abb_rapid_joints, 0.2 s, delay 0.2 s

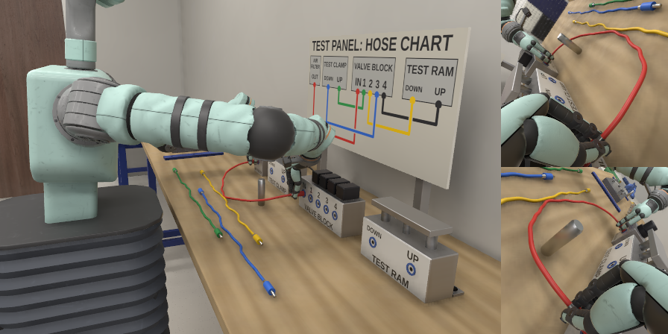R joints 78 50 -76 85 126 -58 -37, 521 -85 48, 10 0 -100, -1 100 0, 3, tips 21 33 104, 19 46 106, 5 50 105. L joints 43 34 0 79 117 -129 -26, 523 263 50, 10 0 -99, 0 100 0, 3, tips 23 -31 105, 24 -45 106, 8 -49 106. Torso joints 260. Base. Camera 71 -1006 411, 32 91 -27, 94 -33 0
T_ROB_R: MoveAbsJ [78.3,49.8,-76.0,84.9,126.4,-58.1,-37.2], vmax, fine, tool0;
T_ROB_R: g_MoveTo 2.6;
T_ROB_R: Set_thumb [21.1,32.7,104.5];
T_ROB_R: Set_index [19.2,46.1,106.4];
T_ROB_R: Set_middle [4.8,49.5,105.2];
T_ROB_L: MoveAbsJ [43.3,33.5,-0.1,79.0,116.8,-128.6,-26.3], vmax, fine, tool0;
T_ROB_L: g_MoveTo 3.4;
T_ROB_L: Set_thumb [23.3,-31.1,104.9];
T_ROB_L: Set_index [23.7,-45.5,106.5];
T_ROB_L: Set_middle [8.1,-48.6,106.2];
Set_torso [260.1];
Set_base [0.0,0.0,0.0];

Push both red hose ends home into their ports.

T_ROB_R: MoveAbsJ [78.6,52.3,-76.6,90.1,123.5,-55.5,-34.0], vmax, fine, tool0;
T_ROB_R: g_MoveTo 0.0;
T_ROB_R: Set_thumb [16.0,57.5,92.5];
T_ROB_R: Set_index [16.2,31.6,100.0];
T_ROB_R: Set_middle [4.3,38.2,99.8];
T_ROB_L: MoveAbsJ [40.3,34.0,0.9,84.4,118.4,-129.7,-23.3], vmax, fine, tool0;
T_ROB_L: g_MoveTo 0.0;
T_ROB_L: Set_thumb [15.9,-57.0,93.1];
T_ROB_L: Set_index [15.7,-28.7,99.2];
T_ROB_L: Set_middle [4.7,-35.4,99.5];
Set_base [1.1,0.1,0.0];
